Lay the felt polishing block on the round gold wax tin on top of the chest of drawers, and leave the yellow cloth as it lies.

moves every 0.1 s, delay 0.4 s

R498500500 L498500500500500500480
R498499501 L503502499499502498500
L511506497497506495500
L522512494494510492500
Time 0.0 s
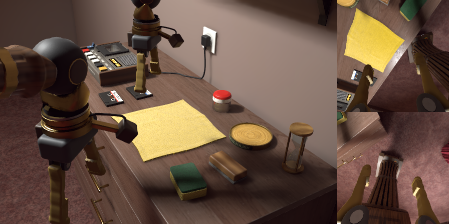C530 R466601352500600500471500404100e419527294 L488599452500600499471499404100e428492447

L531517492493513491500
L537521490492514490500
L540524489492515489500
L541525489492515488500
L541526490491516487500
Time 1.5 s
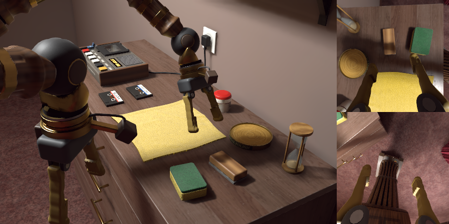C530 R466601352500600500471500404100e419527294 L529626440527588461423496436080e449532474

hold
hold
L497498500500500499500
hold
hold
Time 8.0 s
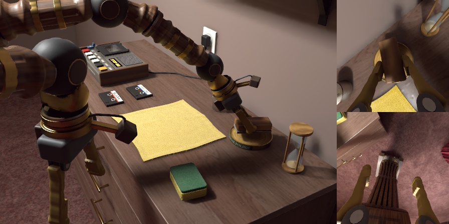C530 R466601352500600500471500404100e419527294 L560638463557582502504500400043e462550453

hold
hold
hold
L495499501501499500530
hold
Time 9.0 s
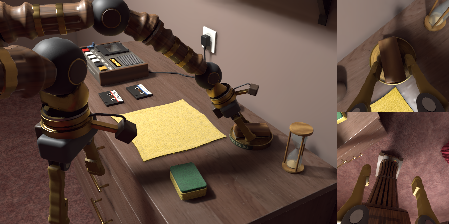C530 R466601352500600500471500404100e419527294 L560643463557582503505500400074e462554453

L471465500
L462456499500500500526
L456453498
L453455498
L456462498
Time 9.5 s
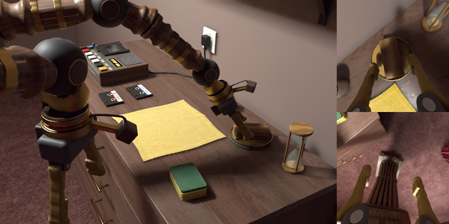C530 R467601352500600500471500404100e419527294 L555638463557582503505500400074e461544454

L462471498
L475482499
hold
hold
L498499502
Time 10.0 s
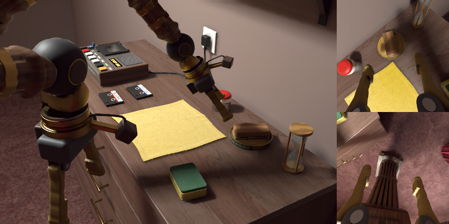C530 R466601352500600500471500404100e419527294 L538621461558582502504500400100e450519457

hold
hold
hold
hold
L498499502
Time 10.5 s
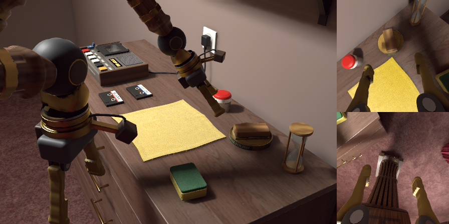C530 R466601352500600500471500404100e419527294 L535619461557582503504500400100e449516457

hold
hold
hold
hold
hold
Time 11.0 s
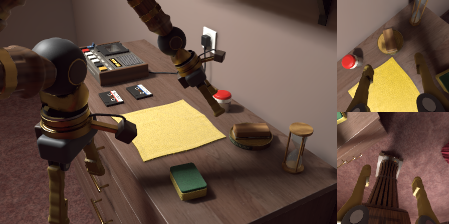C530 R466601352500600500471500404100e419527294 L535619461557582503504500400100e449516457

hold
hold
hold
hold
hold
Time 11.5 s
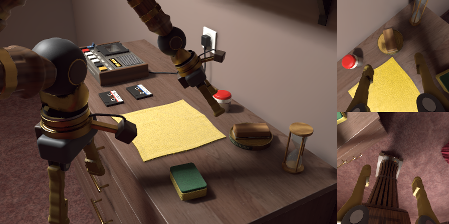C530 R466601352500600500471500404100e419527294 L535619461557582503504500400100e449516457

done
